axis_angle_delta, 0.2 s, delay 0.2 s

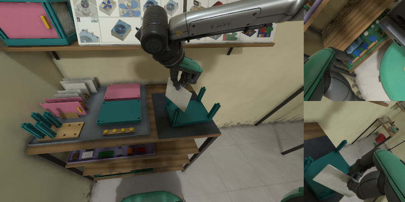R 446 -147 1053, 4 -10 -99, 43 -90 11, 0, tips 15 39 124, 24 53 125, 7 54 125, -10 43 56, -22 42 50. L 68 249 468, 4 6 -100, -99 10 -3, 96, tips 15 12 123, 21 -106 124, 4 -106 125, -13 -107 122, -28 -104 102. Base. Head -6 36. Camera 150 -9 1279, 71 -9 -70, -10 -99 2

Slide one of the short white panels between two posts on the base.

right position: 2.2 -0.4 -0.3; rotation: 0.01 0.05 -1.00 15.7; gripper: 0.0; thumb: 0.2 1.3 -0.5; index: -0.2 -0.8 -0.4; middle: -0.1 -0.5 -0.2; ring: 0.0 -0.1 0.0; little: 0.1 -0.1 0.0
left position: 0.0 0.0 0.0; thumb: 0.0 0.0 0.0; index: 0.0 0.0 0.0; middle: 0.0 0.0 0.0
